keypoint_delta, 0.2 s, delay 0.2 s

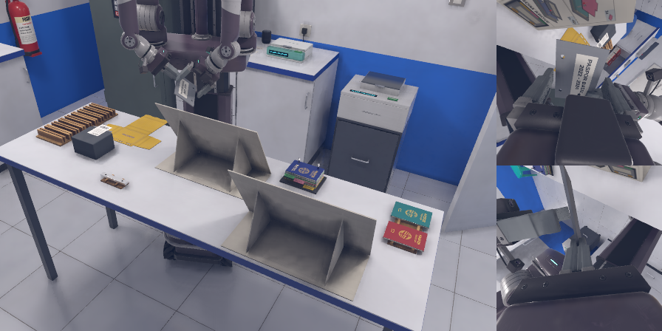R -255 612 1511, 74 67 9, -67 72 15, 3. L -206 627 1463, -69 71 14, -72 -67 -17, 94. Base. Camera 915, 2 56 83, 100 -3 0

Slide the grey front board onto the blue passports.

R500500500497503501503497499 L502519504493477496478491497 B500500500
